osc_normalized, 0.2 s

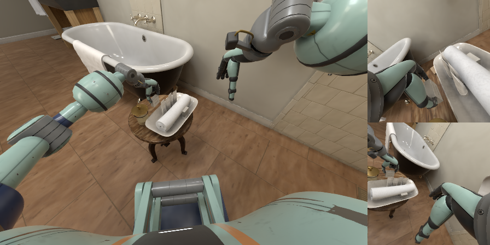R 458 -181 771, 0 0 -100, 100 0 0, 96, tips 15 -12 123, 21 106 124, 4 106 125, -13 107 122. L 682 99 566, 1 0 -100, -84 54 -1, 32, tips 15 -14 124, 16 -77 125, 6 -44 65, -10 -41 58. Camera 121 -8 1002, 64 -7 -77, -10 -99 0

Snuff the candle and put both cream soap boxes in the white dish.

[0.000, 0.000, 0.000, 0.000, 0.000, 0.000, -1.00, 0.000, 0.000, 0.000, 0.000, 0.000, 0.000, 0.000, 0.000, 0.000, 0.000, 0.000, 0.000, -0.034, -0.036, 0.280, 0.000, -0.001, -0.006, 0.65, 0.000, 0.000, 0.000, 0.000, 0.000, 0.000, 0.000, 0.000, -0.006, 0.000, 0.000, 0.000]
